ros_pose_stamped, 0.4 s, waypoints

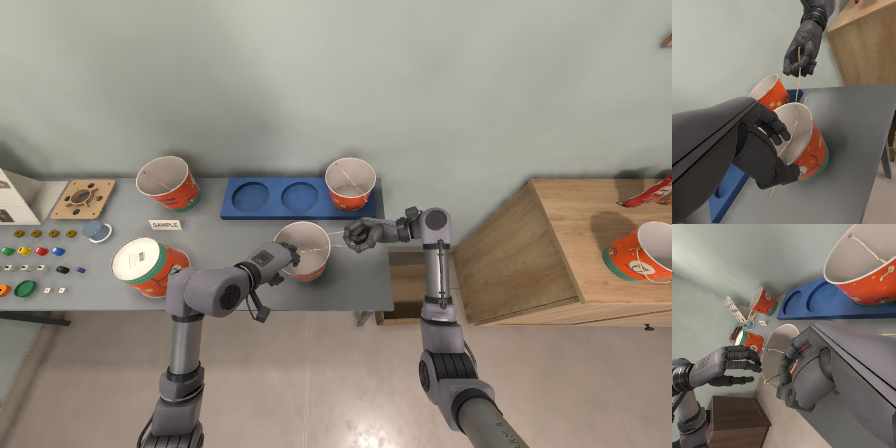R 479 -27 993, -61 78 -14, 76 52 -39, 0, tips 14 41 108, 21 49 109, 5 45 65, -12 42 57, -28 40 52. L 425 127 964, 11 -8 -99, -82 55 -13, 37, tips 15 -20 124, 23 -71 125, 5 -74 125, -13 -74 122, -34 -74 109. Base. Head 0 62. Camera 224 0 1596, 47 0 -88, 0 -100 0
right_pose: {position: {x: 0.4785, y: -0.0273, z: 0.9935}, orientation: {x: -0.461, y: -0.596, z: -0.163, w: 0.637}}
right_gripper: {position: 0.0000}
right_thumb: {thumb_x: 0.0145, thumb_y: 0.0413, thumb_z: 0.1079}
right_index: {index_x: 0.0210, index_y: 0.0488, index_z: 0.1089}
right_middle: {middle_x: 0.0050, middle_y: 0.0448, middle_z: 0.0647}
right_ring: {ring_x: -0.0117, ring_y: 0.0420, ring_z: 0.0575}
right_little: {little_x: -0.0276, little_y: 0.0397, little_z: 0.0520}
left_pose: {position: {x: 0.4253, y: 0.1271, z: 0.9636}, orientation: {x: -0.469, y: 0.881, z: -0.058, w: 0.029}}
left_gripper: {position: 0.0370}
left_thumb: {thumb_x: 0.0152, thumb_y: -0.0205, thumb_z: 0.1241}
left_index: {index_x: 0.0227, index_y: -0.0714, index_z: 0.1251}
left_middle: {middle_x: 0.0050, middle_y: -0.0737, middle_z: 0.1248}
left_ring: {ring_x: -0.0131, ring_y: -0.0735, ring_z: 0.1217}
left_little: {little_x: -0.0338, little_y: -0.0742, little_z: 0.1095}
base: {forward: 0.0000, left: 0.0000, turn_left: 0.000}
head: {pan: 0.001, tilt: 1.083}

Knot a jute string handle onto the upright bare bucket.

right_pose: {position: {x: 0.4784, y: -0.0273, z: 0.9934}, orientation: {x: -0.461, y: -0.596, z: -0.163, w: 0.637}}
right_thumb: {thumb_x: 0.0158, thumb_y: 0.0450, thumb_z: 0.1063}
right_index: {index_x: 0.0210, index_y: 0.0450, index_z: 0.1067}
right_middle: {middle_x: 0.0050, middle_y: 0.0449, middle_z: 0.0648}
right_ring: {ring_x: -0.0114, ring_y: 0.0412, ring_z: 0.0581}
right_little: {little_x: -0.0274, little_y: 0.0395, little_z: 0.0521}
left_pose: {position: {x: 0.4306, y: 0.1239, z: 0.9143}, orientation: {x: -0.470, y: 0.881, z: -0.058, w: 0.029}}
left_gripper: {position: 0.0378}
left_thumb: {thumb_x: 0.0147, thumb_y: -0.0196, thumb_z: 0.1244}
left_index: {index_x: 0.0228, index_y: -0.0729, index_z: 0.1255}
left_middle: {middle_x: 0.0050, middle_y: -0.0735, middle_z: 0.1252}
left_ring: {ring_x: -0.0136, ring_y: -0.0733, ring_z: 0.1217}
left_little: {little_x: -0.0333, little_y: -0.0740, little_z: 0.1095}
base: {forward: -0.0001, left: -0.0001, turn_left: 0.000}
